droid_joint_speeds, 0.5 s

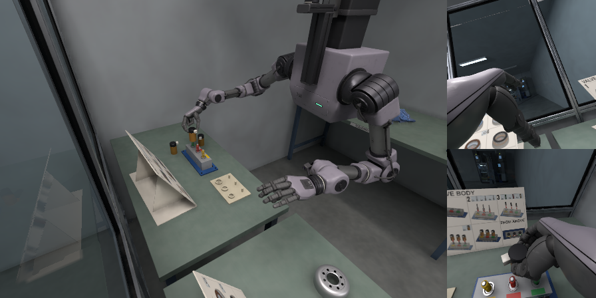R joints -9 57 112 60 -45 43, 492 -405 202, 13 55 -83, 97 -25 -1, 34, tips 14 21 124, 22 69 125, 5 69 125, -12 43 56, -28 40 51. L joints -31 6 138 0 -17 24, 411 263 280, 78 -24 -58, -62 -22 -75, 96, tips 15 12 123, 26 -105 124, 5 -106 125, -16 -106 122, -40 -102 103. Torso joints 588. Base. Camera 730 686 786, -31 -78 -54, -93 37 0

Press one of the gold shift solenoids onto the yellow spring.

[0.36, -0.15, -0.22, 0.64, -0.53, -1.00, 0.80, 0.000, 0.000, 0.000, 0.000, 0.000, 0.000, 0.000, 0.000, 0.000, 0.000, 0.000, 0.000, 0.000, 0.000, 0.000, 0.00, 0.00, 0.00, 0.00, 0.00, 0.00, 0.00, 0.000, 0.000, 0.000, 0.000, 0.000, 0.000, 0.000, 0.000, 0.000, 0.000, 0.000, 0.000, 0.000, 0.000, 0.000, 0.000, 0.000, 0.000, 0.000]
